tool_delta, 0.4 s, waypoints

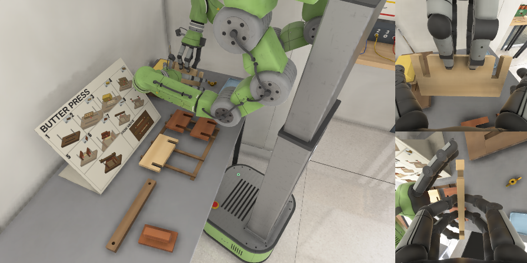R -45 627 937, -25 89 -37, 50 45 74, 5, tips 18 -10 145, 18 11 146, -18 11 145, -18 -11 146. L -51 659 925, 50 46 74, 83 0 -56, 126, tips 18 101 127, 18 -103 128, -18 -102 129, -18 102 129. Base. Camera 819, 0 74 68, 100 0 0

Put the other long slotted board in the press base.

R519514485492501523495t500529481i500458469m500460471r500541470 L488505462499494507500t500500500i500500500m500500499r500500500
